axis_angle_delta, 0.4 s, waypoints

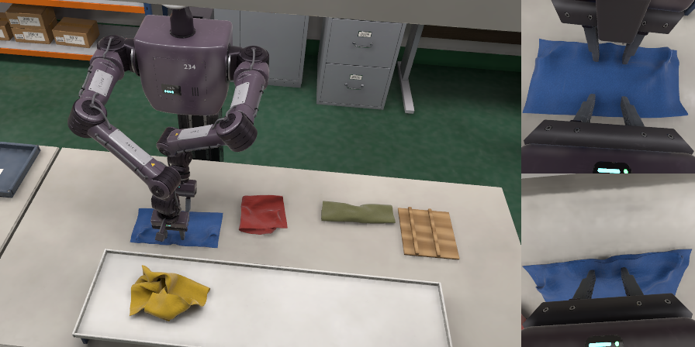R 455 9 815, -14 0 -99, 1 -100 0, 47. L 365 6 817, 48 0 -88, 1 -100 0, 47. Base. Camera 1403 340 2130, -69 -4 -72, -9 100 3

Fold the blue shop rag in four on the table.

right position: 0.0 0.0 -0.4; rotation: -0.42 0.89 0.17 0.1; gripper: 4.1
left position: -0.1 0.1 -0.5; rotation: -0.04 1.00 -0.02 0.6; gripper: 4.1
base: 0.0 0.0 0.0
